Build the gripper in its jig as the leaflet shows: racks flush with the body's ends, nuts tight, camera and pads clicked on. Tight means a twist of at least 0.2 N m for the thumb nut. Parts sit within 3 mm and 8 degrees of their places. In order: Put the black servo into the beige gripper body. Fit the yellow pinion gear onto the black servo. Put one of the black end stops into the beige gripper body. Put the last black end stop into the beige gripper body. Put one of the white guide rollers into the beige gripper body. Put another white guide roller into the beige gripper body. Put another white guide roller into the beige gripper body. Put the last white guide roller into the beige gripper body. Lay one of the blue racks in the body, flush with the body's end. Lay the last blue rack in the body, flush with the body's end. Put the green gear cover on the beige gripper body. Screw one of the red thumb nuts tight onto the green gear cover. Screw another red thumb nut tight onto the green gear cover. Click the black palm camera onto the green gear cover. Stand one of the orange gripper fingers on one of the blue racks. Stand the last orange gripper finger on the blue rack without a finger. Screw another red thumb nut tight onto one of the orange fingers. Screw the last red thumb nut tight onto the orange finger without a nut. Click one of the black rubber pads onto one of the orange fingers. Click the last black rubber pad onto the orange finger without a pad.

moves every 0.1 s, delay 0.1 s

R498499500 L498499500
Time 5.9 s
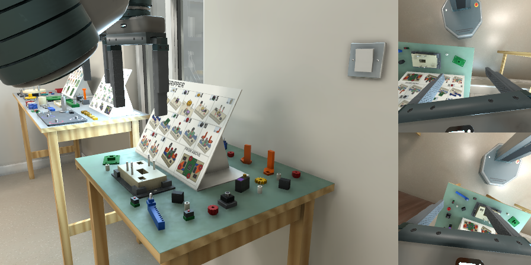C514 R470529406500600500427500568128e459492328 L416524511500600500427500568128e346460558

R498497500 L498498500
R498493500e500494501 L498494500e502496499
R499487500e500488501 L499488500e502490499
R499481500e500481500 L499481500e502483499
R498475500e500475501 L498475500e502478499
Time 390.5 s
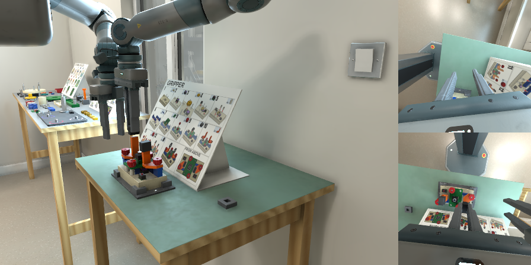C514 R452555468500600500443500582016e526463433 L429569503500600500558500581050e402468575

hold
hold
R500499498
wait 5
R500500498
R501502498500501500500
R501504498
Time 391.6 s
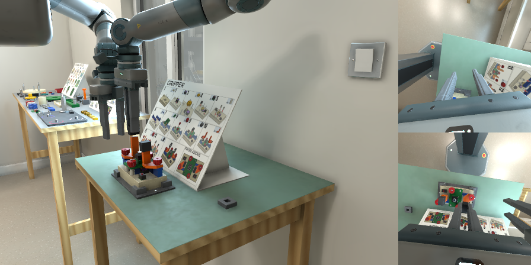C514 R452555468500600500443500582016e526463432 L429569503500600500558500581050e402468575

R501506498
R500506498
R500506498
R500506499
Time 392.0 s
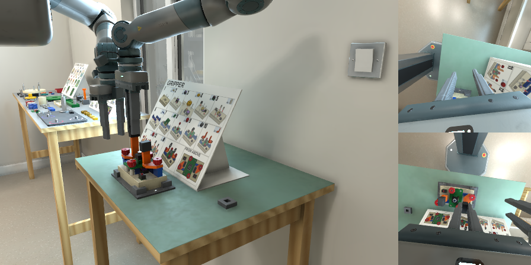C514 R453557467500600500444500583016e526465432 L429569503500600500558500581050e402468575

R500506499
R500506499
R499506498
R499506498
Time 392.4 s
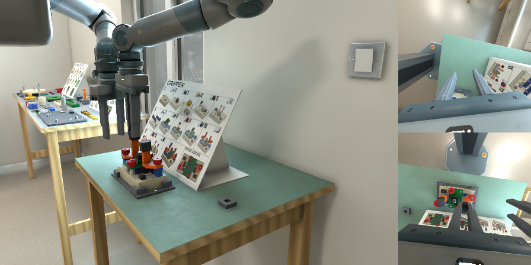C514 R453559467499600500444500583016e525467432 L429569503500600500558500581050e402468575

R499506498
R500506499
R500506499
R500506499
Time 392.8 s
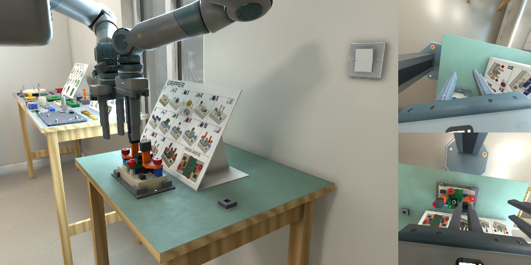C514 R453561467500600500444500583016e525468432 L429569503500600500558500581050e402468575

R499506498
R499507498
R499507498500500500500
hold
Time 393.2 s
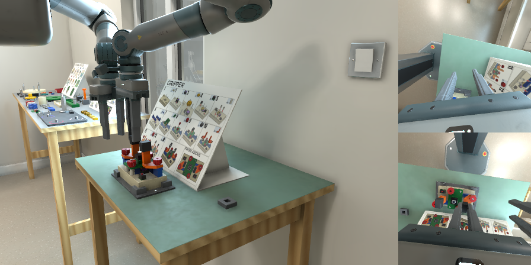C514 R453562467500600500444500583016e525469432 L428569503500600500558500581050e402467575

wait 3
R499505498500499501500
R498503498499498502500
R498501498498498503500
R497500498497498504500
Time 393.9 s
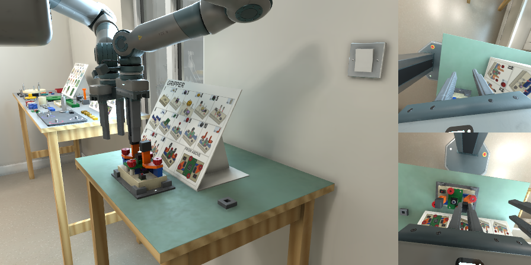C514 R453562468499600499443500582016e525468431 L429569503500600500558500581050e402468575

R498499498498498503500
R498499498499499502510
R498499498500500501507
hold
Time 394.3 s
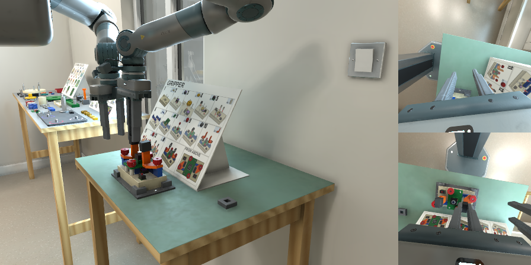C514 R453562468496600497442500581016e526468431 L429569503500600500558500581050e402468575

hold
hold
hold
hold
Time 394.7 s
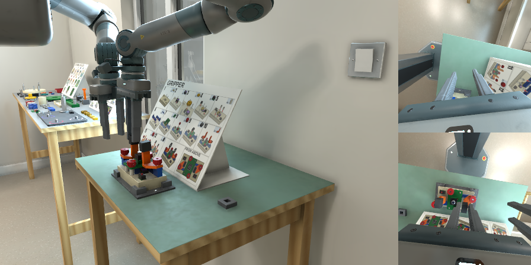C514 R452562467496600497442500581023e526468431 L428569503500600500558500581050e402467575

hold
hold
R500497498
R500493498
R500487498
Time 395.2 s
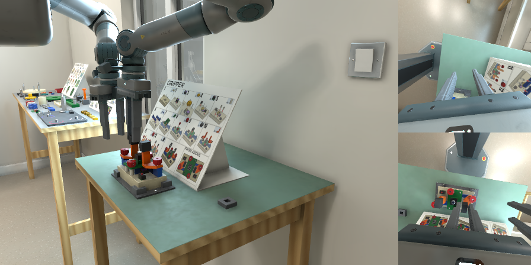C514 R452562467496600497442500582023e526468430 L429569503500600500558500581050e402467575

R500483498
R504480495501500498500
R509479490501500497540
R519482480502500497540e513479482
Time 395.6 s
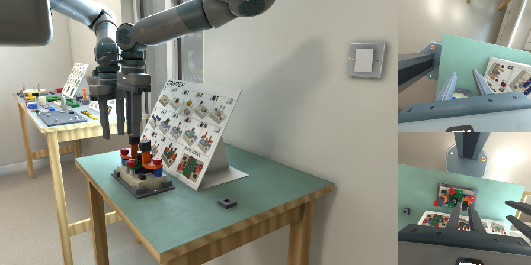C514 R453556467497600498442500582023e527463430 L429569503500600500558500581050e402468575

R528485469502500497540e521480466
R537487459502501498518e527480449
R542488452
R544488450
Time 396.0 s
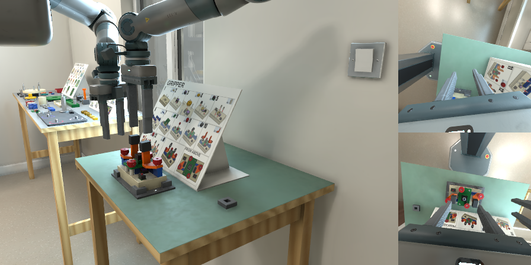C514 R463551457500600500442499582080e535457416 L429569503500600500558500581050e402468575

R544488449
R545488451499501499500e520476421
R545489453e513476423
R539490459e509477429
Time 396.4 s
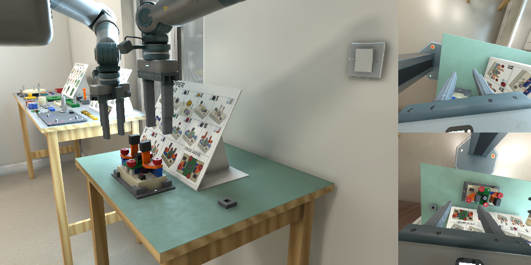C514 R478547441500600501443499582080e542450390 L429569503500600500558500581050e402467575

R531493464499501500500e503483441
R520497475
R510502484
R503504492
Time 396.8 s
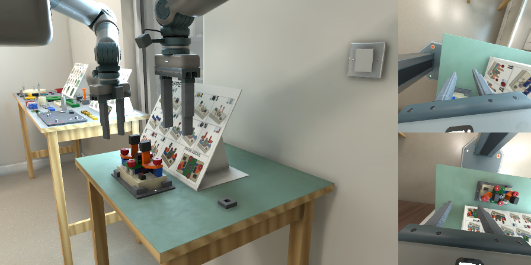C514 R488546430499600500444500583080e543446373 L429569502500600500558500581050e402467575

R500504496 L499500500
hold
R499501499
hold
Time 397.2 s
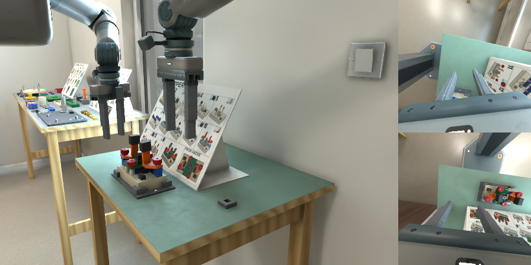C514 R489547428500600500444500583080e543446372 L429569503500600500558500581050e402468575

hold
hold
hold
hold
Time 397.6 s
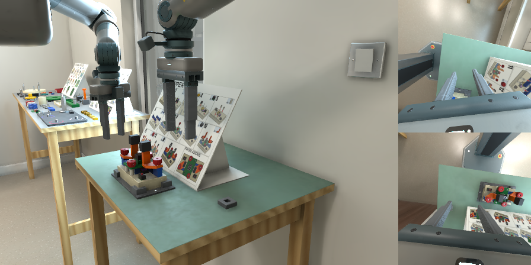C514 R489547428500600500444500583080e543447372 L429569502500600500558500581050e402468575

hold
hold
hold
hold
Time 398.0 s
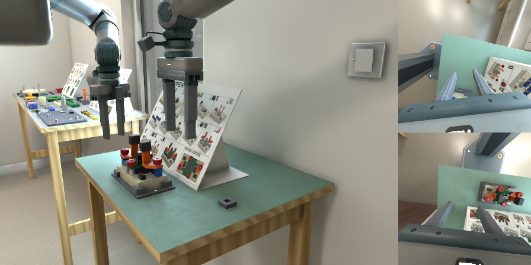C514 R489547428500600500444500583080e543447372 L429569502500600500558500581050e402468575

done
